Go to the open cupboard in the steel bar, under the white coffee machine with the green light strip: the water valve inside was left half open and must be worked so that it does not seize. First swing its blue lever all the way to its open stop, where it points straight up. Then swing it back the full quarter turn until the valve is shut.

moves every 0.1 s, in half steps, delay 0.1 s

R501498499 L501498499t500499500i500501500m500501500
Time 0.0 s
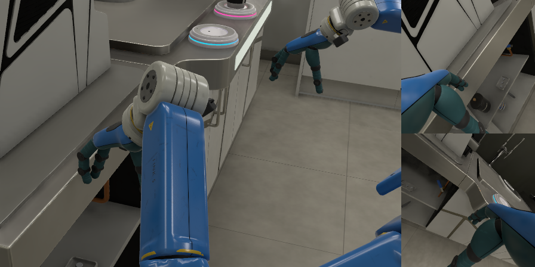C529 R569617531500600500417500556096t515488623i521606624m504606625e672581526 L479617417500600500583500444096t515512623i521394624m504394625e510609331

L512498508501502504500t500489501i500512501m500512500
L532496520501502513500i500513501
R501496499 L555496539502504523500t500485501i500513501m500512500
L574496557501508531500t500487500i500512500m500512500
L579498566501510537500t500487500i500512500m500512500
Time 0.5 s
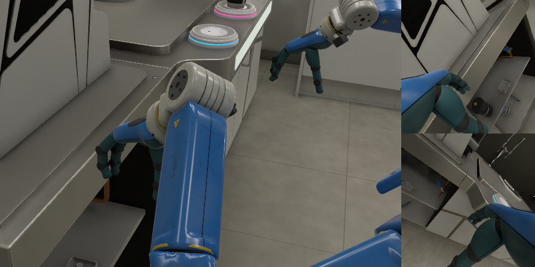C529 R569617530500600500417500556096t515488623i521606624m504606625e672581526 L487617425486599501580512441072t515496625i521411626m504408625e509610336

L579498566501510540500t500488500i500510500m500512500
L568498560502510538500t500488500i500511500m500512500
L561500555504510540500t500490500i500507500m500512500
L551500551504510540500t500497500i500505500m500505500
L546500547502510538500t500498500i500504500m500504500
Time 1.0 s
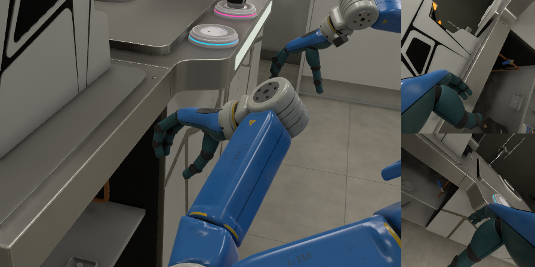C529 R569617531500600500417500556096t515488623i521606624m504606625e672581526 L503617440453588505566539436040t515481624i521425626m504426625e506613352

L536502543502510538500t500502500i500502500m500501500
L531504540502510538500t500493499i500506499m500504499
L522508534502510538500t500499500i500502500m500501500e499498528
L514508530502510541500t500491499i500506499m500503499e499498520
L506512524502510538500t500500501i500498500m500499500e500498508
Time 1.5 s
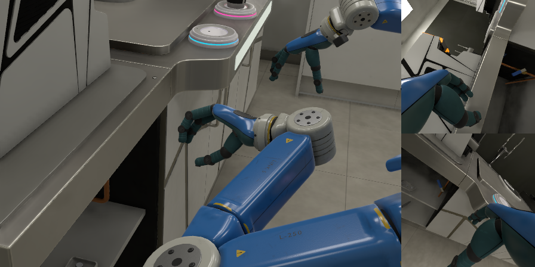C529 R569617531500600500417500556096t515488623i521606624m504606625e672581526 L508618451427567511544559432033t515478624i521430625m504429625e506613361

L502514520502510538500e500500503
L494518514502510538500t500503500e499498493
L485520511502510538500
L478524506502510538500
L474528502502510538500
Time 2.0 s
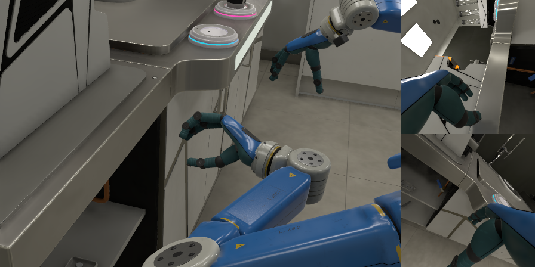C529 R569617531500600500417500556096t515488623i521606624m504606625e672581526 L506622455410539519516570430035t515478624i521428625m504428625e506613359

L472528499503508536500
L475524496501506528500
L482514495502504517500
hold
hold
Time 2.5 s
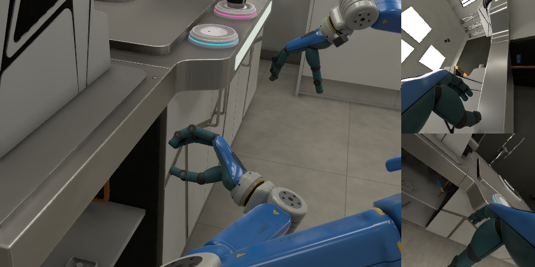C529 R569617531500600500417500556096t515488623i521606624m504606625e672581526 L500626455405519524497572431035t515478624i521428625m504428625e506613355

L501498499
Le497494503
hold
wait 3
L502496496
L502494496
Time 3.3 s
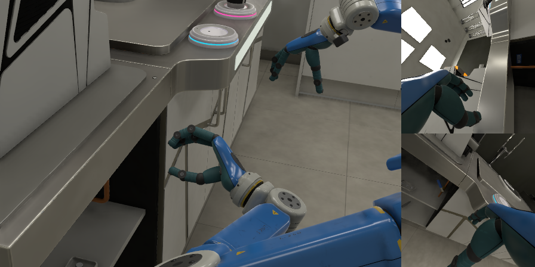C529 R569617531500600500417500556096t515488623i521606624m504606625e672581526 L500626455405520524498572431035t515478624i521428625m504428625e506613355

hold
hold
hold
L500498497 B501499500
B505493500
L500498497 B511483500
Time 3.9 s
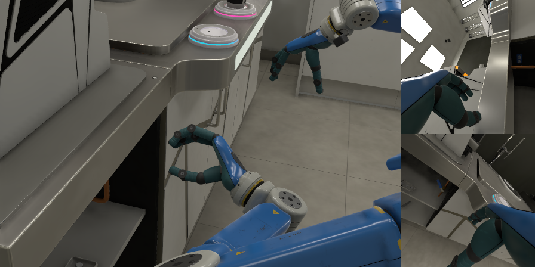C529 R569617531500600500417500556096t515488623i521606624m504606625e672581526 L500626455405520524498572431035t515478624i521428625m504428625e506613355

B519471500
B527461500
B533453500
B536448500
B537446501
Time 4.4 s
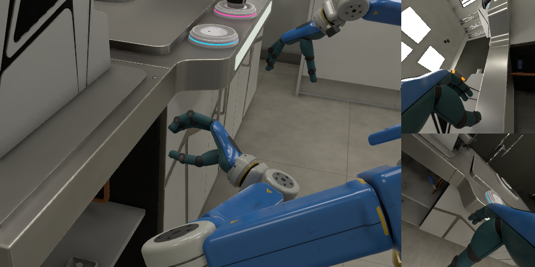C529 R569617552500600500417500556096t515488623i521606624m504606625e672581551 L500626477405520524498573431035t515478624i521428625m504428625e506613381

B536448501
L500496494500500500500 B534451500
B530457500
B524466500
B517477500
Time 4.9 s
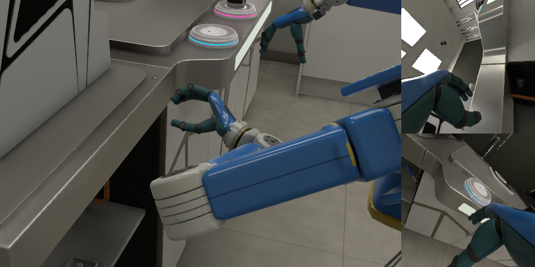C529 R569618584500600499417500556096t515488623i521606624m504606625e671581580 L500626508405520524498572431035t515478624i521428625m504428625e506612409

B508489500
hold
hold
hold
hold
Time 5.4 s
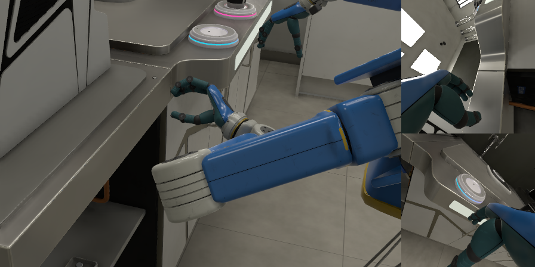C529 R568616587500600500417500556096t515488623i521606624m504606625e671581583 L499626511405520524498572431035t515478624i521428625m504428625e505612412

hold
hold
hold
hold
hold
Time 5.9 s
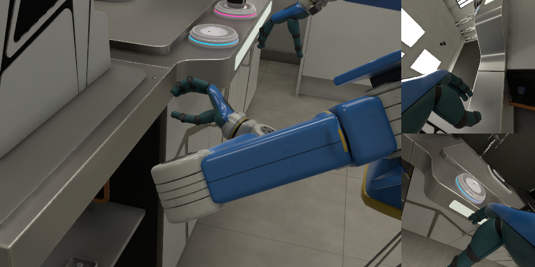C529 R568617588500600500417500556096t515488623i521606624m504606625e671581583 L500626512405520524498572431035t515478624i521428625m504428625e506612412

hold
R501498499 L501500499
R500506497e499512501 L500508497e500510500
R500520497e499526501 L500520497e500524500
R500536497e499542501 L500536497e500538500
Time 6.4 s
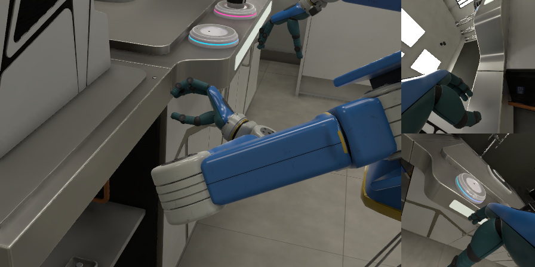C529 R568619588500600500417500556096t515488623i521606624m504606625e671583583 L500628512405520524498572431035t515478624i521428625m504428625e506614412

R500548497e500548500 L501546499e501546501
R500550497e500548500 L500552497e503550500
R500548497e500548500 L500548497e503548500
R501540499e499544501 L500540497e500544500
R503542497e499548501 L501542499e499546501
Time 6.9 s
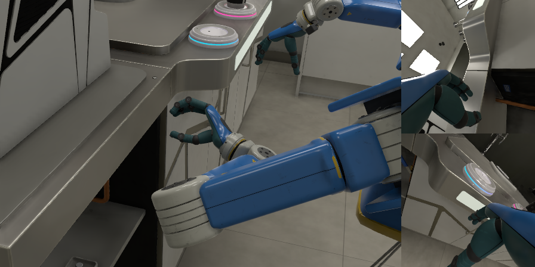C529 R568631588500600500417500556096t515488623i521606624m504606625e671592583 L499640512405520524498572431035t515478624i521428625m504428625e506624412

R501542499e499548501 L501542499e499546501
R500544497e499550501 L501544499e500548500
R500544497e499548501 L500544497e500546500
R500544497e499548501 L500544497e500546500
R501542499e499548501 L500542497e500546500
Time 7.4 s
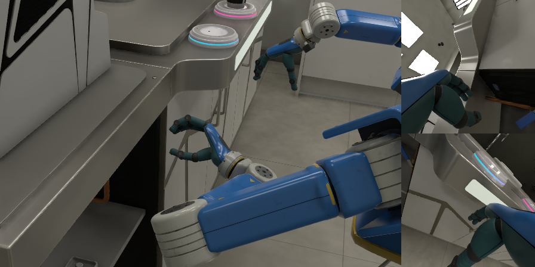C529 R568644588500600500417500556096t515488623i521606624m504606625e671606583 L500653512405520524498572431035t515478624i521428625m504428625e506638412

R501542499e499548501 L501542499e500546500
R501538499e499546501 L501538499e500542500
R500526497e496538501 L500526497e497534500
R500510497e496524501 L500512497e497520500
hold
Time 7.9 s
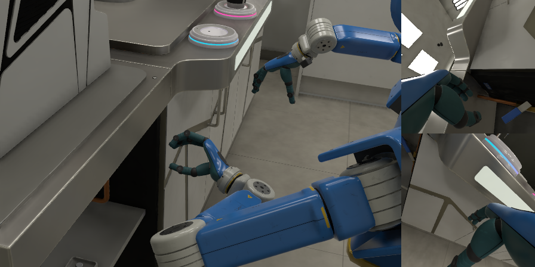C529 R568652588500600500417500556096t515488623i521606624m504606625e671616583 L500661512405520524498572431035t515478624i521428625m504428625e506647412

hold
hold
hold
hold
L483514505501502507500
L460530512502504514500
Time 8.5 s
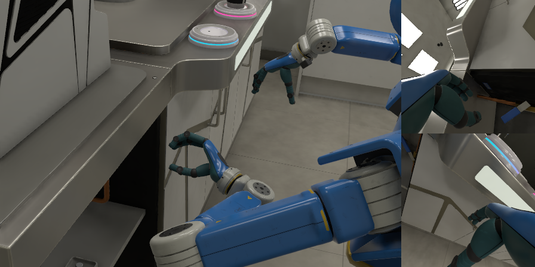C529 R568652588500600500417500556096t515488623i521606624m504606625e671616583 L500661512405520524498572431035t515478624i521428625m504428625e506647412

L438544518502504520500
L427544523503506521500e501504513
L420540524501506518500e499500520
L415530526501504516500e497496524
L412524525501502510500
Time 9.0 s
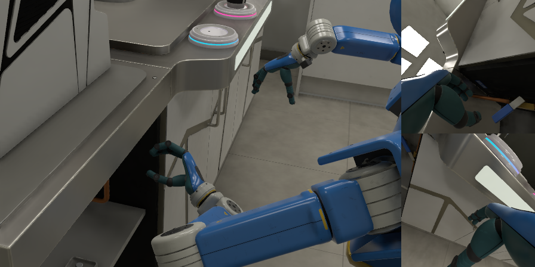C529 R568652588500600500417500556096t515488623i521606624m504606625e671616583 L482671518404503528483572432035t515478624i521428625m504428625e506649415

L412516525
L420508522
L431502519t500496500i500504500m500504500
L448500514t500491499i500505499m500502500
L463498509t500497500i500503500m500503500e498490518
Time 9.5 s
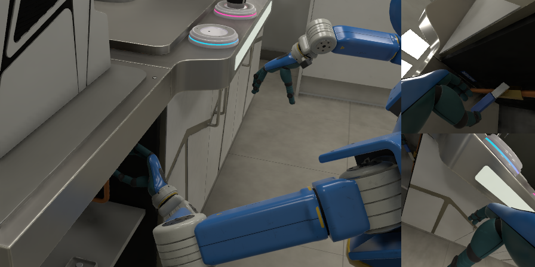C529 R568652588500600500417500556096t515488623i521606624m504606625e671616583 L462674524404500528480571433032t515477624i521430625m504430625e506649422

L480498505t501490498i500506499m500503499e498492513
Lt500502501i500498501m500500501
Lt501493498i500504499m500502499
Lt499505501i500503501m500504501
Li500504500
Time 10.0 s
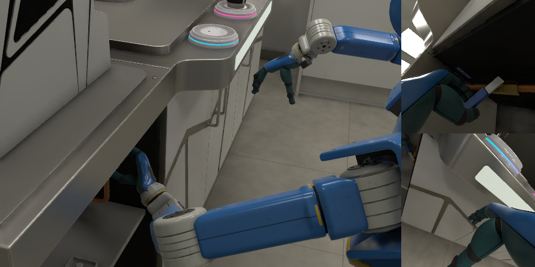C529 R568652588500600500417500556096t515488623i521606624m504606625e671616583 L458675525404500528480571433022t516470623i521434625m504432625e506648423

Li500502501
Li500504500m500505500
Lt500495499i500503499m500502499
Lt502482495i499511496m500505497
Lt503468488i499519492m500509495
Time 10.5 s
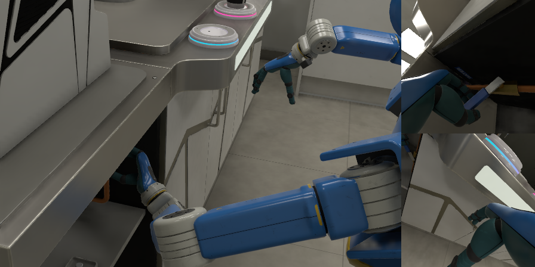C529 R568652588500600500417500556096t515488623i521606624m504606625e671616583 L459674526404500528480571433022t515474624i521438626m504437626e506648423

L500498497t505463482i499525488m500512494
Lt504466484
Lt505465483i499526488m501513494
Lt505467484i500525489m501513495
Lt504468485i500524489m501512495
Lt503470487i499522491m500511496
Lt503473489i499520492m500510496
L503494500494500503500t503476491i500518493m501509497
L504490504486500505500t502478492i499517494m501508497
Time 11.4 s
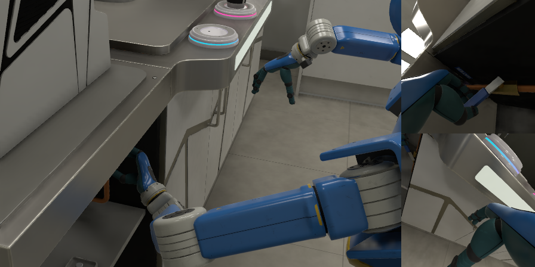C529 R568652588500600500417500556096t515488623i521606624m504606625e671616583 L459675526404500528480571433014t515468623i520439625m503438625e506647423

L504486510477500507500t502479492i500516494m501507497
L508482517468502510500t501479493i499514495m500505498
L507478523463502512500t500480493i500512495m500503498
L509478525460502512500
L510480526460500512500t500480494m500503499e487452512
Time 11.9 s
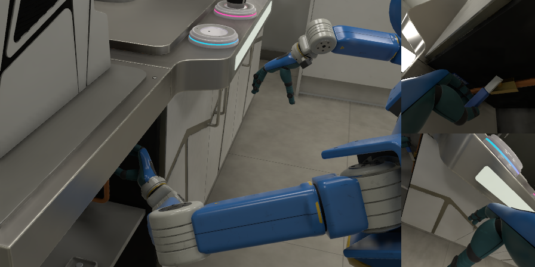C529 R568652588500600500417500556096t515488623i521606624m504606625e671616583 L459672528404500528476551417015t516470624i521440625m504440624e503640422

L510482526460500512500t500479493i499513495
L510486529460502512500t500476491i499514494m500504498
L510488529460502512500
L510490529463502512500
L510492526466502510500t501475490i499515494
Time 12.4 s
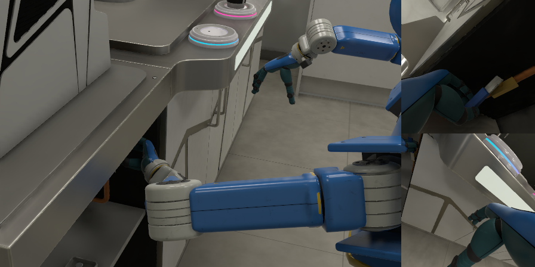C529 R568652588500600500417500556096t515488623i521606624m504606625e671616583 L461670534404500528472521406014t516470624i521440625m504440624e501631425

L510494526473502509500t501474490i499516494m500505498
L511496530483502505500
L511496527491500502500
L508496517i499515494
Lt502474491i499512495m501503499
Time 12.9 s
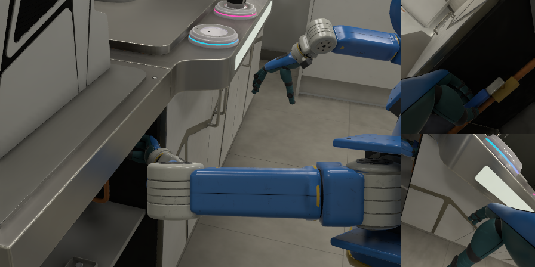C529 R568652588500600500417500556096t515488623i521606624m504606625e671616583 L462669539404500527473500404015t515471624i521442624m504441624e501626430

hold
Lt502476492i499510496
L505496509m500502500
L502496496506504497500t502477492i499509496m500501500e499498496
L497494484513504496500
L494496476523502493500
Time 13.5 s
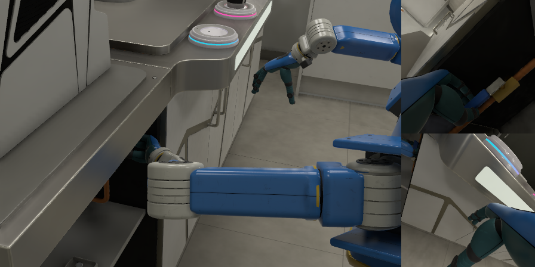C529 R568652588500600500417500556096t515488623i521606624m504606625e671616583 L462669538404500529471503404015t515470624i521440625m504439625e501626429

L493498471533500492500t502479493i500514495m500506498
L492500467539498489500t503479492i500517493m500510496
L492502467540498488500
L492504470540500488500
L492508470540500488500e509538492
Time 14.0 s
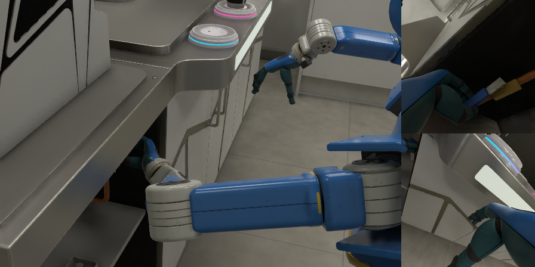C529 R568652588500600500417500556096t515488623i521606624m504606625e671616583 L461670533404500529473532409014t515467623i522438625m505437625e502636423

L493510471539498489500e512540495
L493512471539498489500e513540496
L493514471540498488500
L493516474540500488500
L493518474539500486500
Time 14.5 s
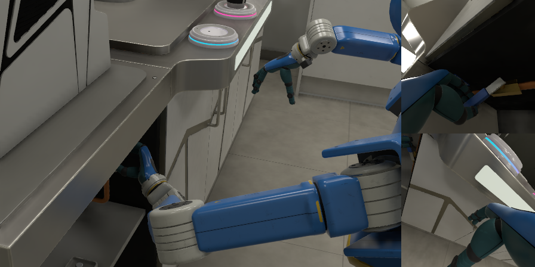C529 R568652588500600500417500556096t515488623i521606624m504606625e671616583 L459672528404500529477560423014t515467623i522438625m505437625e504644422

L494520476537498488500
L495522477537498488500
L495524480539498489500
L495524480540500488500
L497526481539500486500
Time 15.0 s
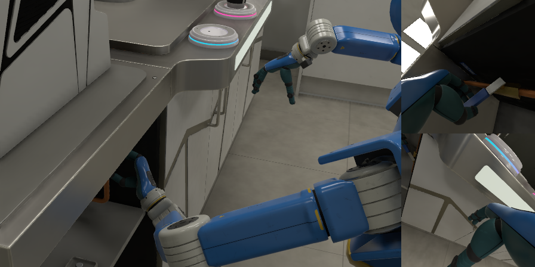C529 R568652588500600500417500556096t515488623i521606624m504606625e671616583 L458677523404499529484585450014t515467623i522438625m504437625e511656426

L497526484537498488500e527534530
L496528487537498488500t504479492i498518493
L498528489539500486500
L499530490539500486500
L499528493535498488500
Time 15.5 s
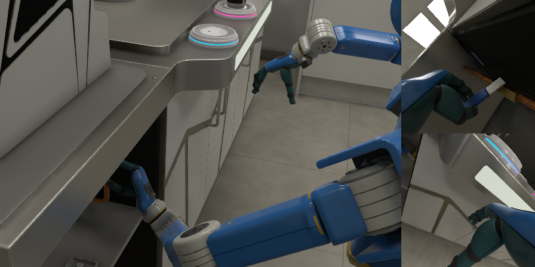C529 R568652588500600500417500556096t515488623i521606624m504606625e671616583 L457683521404499529494598482014t515467623i522438625m504437625e518665433

L502526496529498490500
L501530499520500493500
L501534499512500495500
L501526501
hold
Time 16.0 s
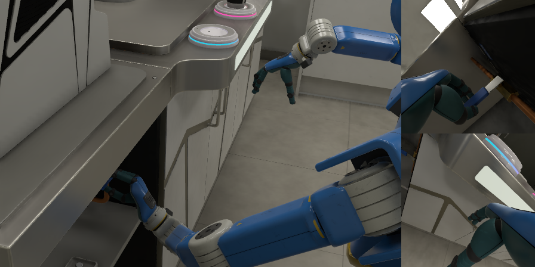C529 R568652588500600500417500556096t515488623i521606624m504606625e671616583 L457688520404498528498600500014t516466623i522437625m504437625e524669440

L501516501t503483493i498521492m500512495
R497500500
hold
L501510501t501492498i498511497m500506498
L500498500t499500500i499500500m501500500
L506494497t500502500i500498500m500498500
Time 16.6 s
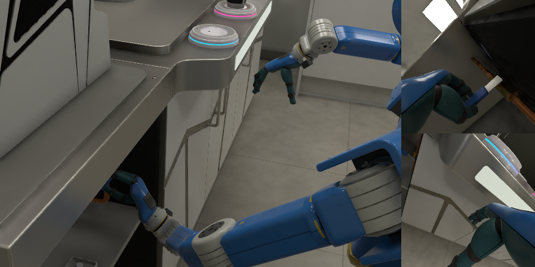C529 R569652588500600500417500556096t515488623i521606624m504606625e671616583 L457688520404498528498600501015t516465623i522436626m504435626e524669441

L513494494t500504500i501496500m500496500
L526494490499502499500t500509500i501492499m500492499
L536494486t500511501i500494500m500494500
L546496482499506496500t500508501i499496500m500497500
L556496479499512493500i499500500e481496447
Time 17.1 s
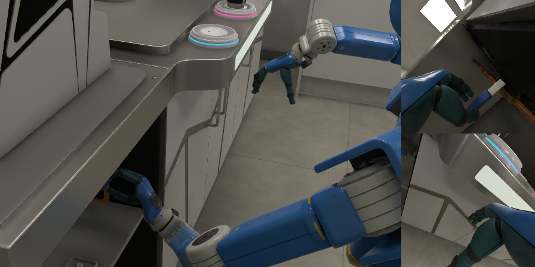C529 R568652588500600500417500556096t515488623i521606624m504606625e671616583 L463688519404501529501600500033t515476624i522428625m504428625e521670433

L566496475498518489500
L576494471496522487500
L585494469497526484500
L587496467497526484500
L576496471496522487500e491486446
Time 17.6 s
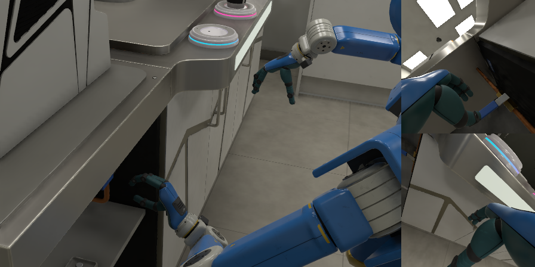C529 R568652588500600500417500556096t515488623i521606624m504606625e671616583 L479688514411511544511599496035t515478624i522429625m504428626e518668418

L561496477496518490500
L537496488497512494500
L517498492
L504498496
hold
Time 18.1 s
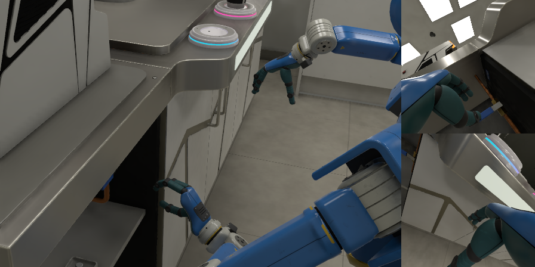C529 R568652588500600500417500556096t515488623i521606624m504606625e671616583 L493688509419520555518598491035t515478624i522429625m504428626e516666408

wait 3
L500498500
hold
hold
L500496500
hold
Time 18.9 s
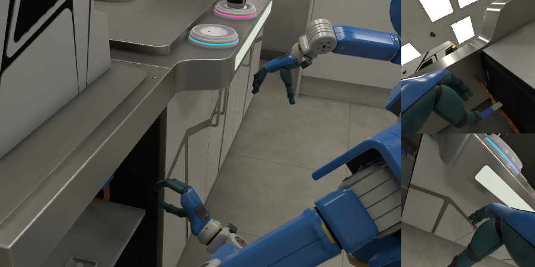C529 R568652588500600500417500556096t515488623i521606624m504606625e671616583 L493688509419520555518598491035t515478624i522429625m504428626e516666409

hold
hold
hold
hold
hold
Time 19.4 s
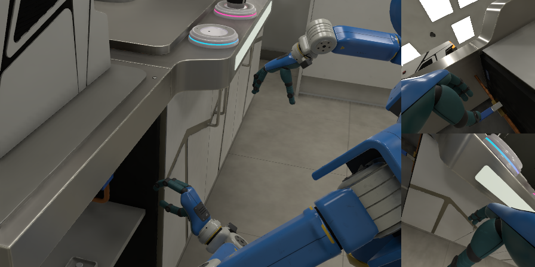C529 R568652588500600500417500556096t515488623i521606624m504606625e671616583 L493688510419520555518598491035t515478624i522429625m504428626e516666409

done
